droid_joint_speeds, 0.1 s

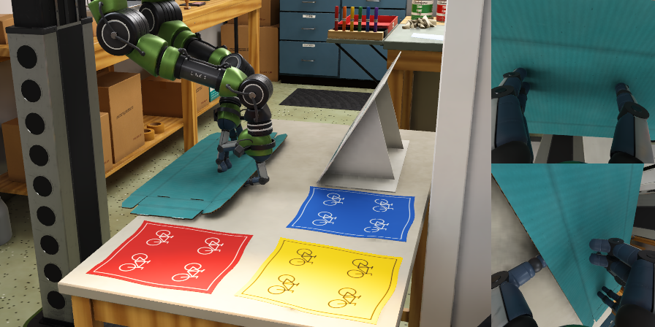R joints -7 16 58 -2 -67 -162, 471 -151 19, -54 9 -83, -82 14 55, 45, tips 0 -32 130, 12 29 130, -12 29 130. L joints -27 1 77 40 -63 103, 412 -15 19, 0 0 -100, 1 -100 0, 126, tips 0 75 146, 12 -75 146, -12 -74 147. Torso joints 785. Base. Camera 1026 -1645 621, -31 89 -34, 95 33 -1

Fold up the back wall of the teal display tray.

[0.00, 0.00, 0.00, 0.00, 0.00, 0.00, 0.76, 0.000, 0.014, -0.001, 0.000, 0.000, 0.000, 0.000, 0.000, 0.000, -0.01, 0.01, -0.03, 0.01, 0.02, -0.01, 0.00, 0.000, 0.000, 0.000, 0.000, 0.000, 0.000, 0.000, 0.000, 0.000, 0.000, 0.000, 0.000, 0.00]
